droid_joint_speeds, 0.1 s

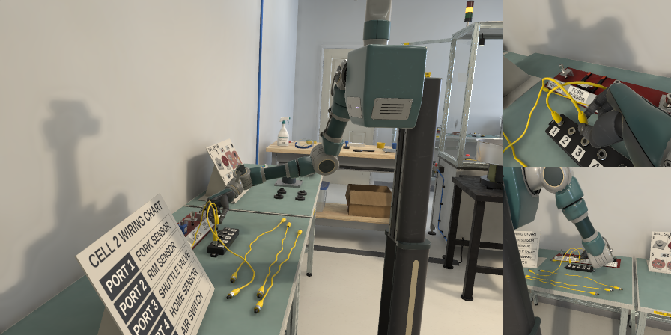R joints 5 25 -3 72 85 -54 -20, 508 -186 83, -6 74 -67, 100 8 0, 0, tips 15 38 123, 16 61 125, 6 45 62, -10 43 56, -22 42 51. Torso joints 915. Base. Camera 459 1193 535, -5 -98 -18, -100 4 3

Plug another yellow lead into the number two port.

[0.01, 0.00, 0.00, -0.01, 0.00, 0.00, 0.00, 1.00, -0.001, -0.020, 0.001, 0.000, 0.010, 0.001, 0.000, 0.000, 0.000, 0.000, 0.000, 0.000, 0.000, 0.000, 0.000, 0.000, 0.000, 0.000, 0.00]
